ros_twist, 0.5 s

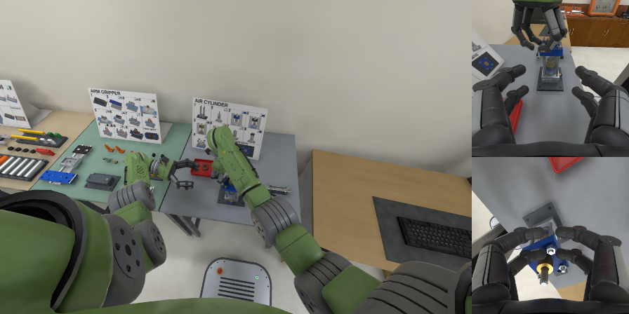R 490 121 150, 0 0 -100, 90 -44 0, 13, tips 18 -14 130, 18 15 131, -18 15 131, -18 -15 131. L 461 259 160, 0 -97 -26, -100 0 0, 72, tips 18 44 147, 18 -44 147, -18 -43 147, -18 44 146. Base. Camera 106 13 843, 58 8 -81, 14 -99 0

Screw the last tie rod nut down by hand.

right_twist: {linear: {x: 0.000, y: 0.000, z: 0.000}, angular: {x: 0.00, y: 0.00, z: 0.00}}
right_gripper: {position: 0.000}
right_thumb: {thumb_x: 0.000, thumb_y: 0.010, thumb_z: 0.001}
right_index: {index_x: 0.000, index_y: -0.013, index_z: 0.000}
right_middle: {middle_x: 0.000, middle_y: 0.002, middle_z: -0.001}
right_ring: {ring_x: 0.000, ring_y: 0.000, ring_z: 0.000}
left_twist: {linear: {x: 0.000, y: 0.000, z: 0.000}, angular: {x: 0.00, y: 0.00, z: 0.00}}
left_gripper: {position: 0.072}
left_thumb: {thumb_x: 0.000, thumb_y: 0.000, thumb_z: 0.000}
left_index: {index_x: 0.000, index_y: 0.000, index_z: 0.000}
left_middle: {middle_x: 0.000, middle_y: 0.000, middle_z: 0.000}
left_ring: {ring_x: 0.000, ring_y: 0.000, ring_z: 0.000}
cmd_vel: {linear: {x: 0.000, y: 0.000}, angular: {z: 0.000}}
